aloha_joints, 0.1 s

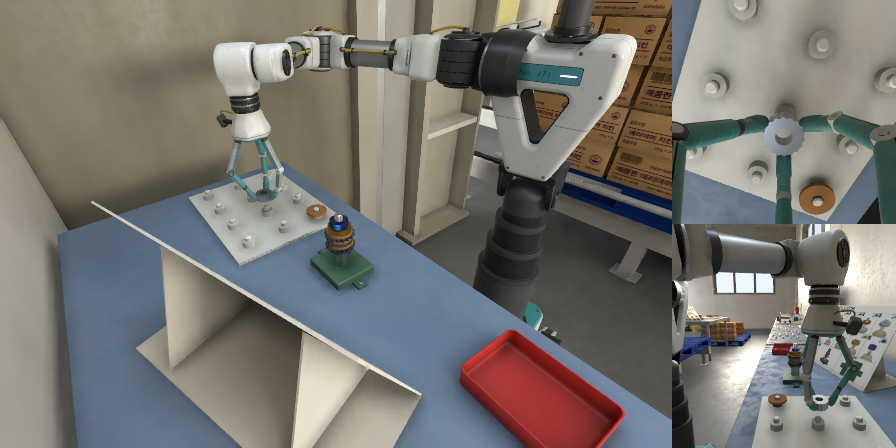R joints 102 79 -90 117 94 -96 -128, 492 -444 69, -1 0 -100, -97 25 1, 33, tips 0 -23 198, 19 13 199, -20 11 199. Torso joints 280. Base. Camera 886 230 490, -56 -60 -57, -71 71 -6
[1.778, 1.387, -1.567, 2.036, 1.640, -1.669, -2.232, 0.19, 0.000, -0.023, 0.198, 0.019, 0.013, 0.199, -0.020, 0.011, 0.199, 0.280, 0.000, 0.000, 0.000]

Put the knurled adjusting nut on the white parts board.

[1.747, 1.397, -1.579, 2.039, 1.609, -1.632, -2.241, 0.10, 0.000, -0.006, 0.193, -0.009, -0.003, 0.188, 0.006, -0.002, 0.189, 0.280, 0.000, 0.000, 0.000]
